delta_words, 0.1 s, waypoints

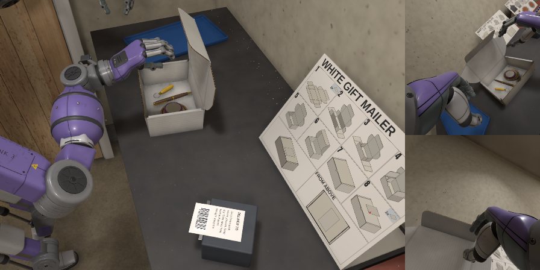R -105 554 783, 78 45 43, 51 -86 -3, 42, tips 15 18 125, 21 75 125, 4 75 125, -12 76 121. L -263 547 1019, 4 100 2, -100 3 5, 41, tips 15 -18 125, 21 -75 125, 5 -75 126, -12 -76 122. Base. Camera 1615, 0 74 68, 100 0 0

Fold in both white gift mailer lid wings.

R right 30 near 40 tipaway 6 ccw 4 tipleft 16 open 1t500500500i500500500m500501500r500500500 L right 50 away 20 tipnear 15 ccw 7 tipright 3 open 1t500500500i500500500m500500500r500501500 B500499500
